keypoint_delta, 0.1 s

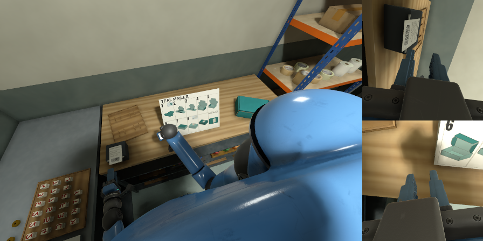R -110 735 422, -25 87 42, 86 -1 51, 24. L -364 734 192, -39 27 88, -8 -96 26, 28. Base. Camera 880, 0 81 59, 100 0 0

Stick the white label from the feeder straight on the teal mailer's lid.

R500500500 L486520506485487494484488498 B500500500
